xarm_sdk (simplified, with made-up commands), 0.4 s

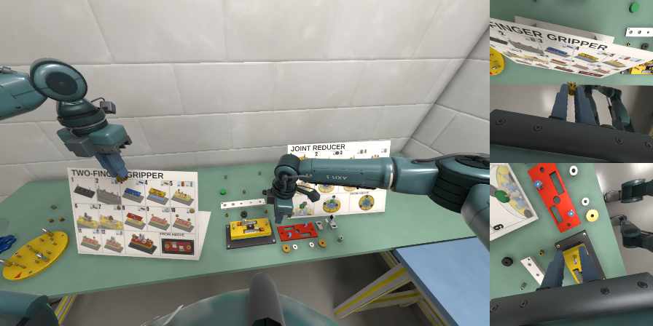R 449 -76 115, 0 0 -100, -100 0 0, 25. L 393 349 329, 0 0 -100, -1 -100 0, 12. Base. Head 5 38. Camera 115 8 597, 78 7 -62, 9 -100 0
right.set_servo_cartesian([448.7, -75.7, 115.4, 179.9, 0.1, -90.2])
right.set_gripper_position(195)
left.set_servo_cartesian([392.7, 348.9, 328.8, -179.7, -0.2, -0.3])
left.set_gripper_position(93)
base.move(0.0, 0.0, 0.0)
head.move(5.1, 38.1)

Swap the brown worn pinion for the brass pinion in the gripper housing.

right.set_servo_cartesian([437.7, 4.1, 113.6, 179.9, 0.0, -101.2])
right.set_gripper_position(168)
left.set_servo_cartesian([392.6, 349.0, 329.0, -179.8, -0.2, -0.3])
left.set_gripper_position(2)
base.move(0.0, 0.1, 0.0)
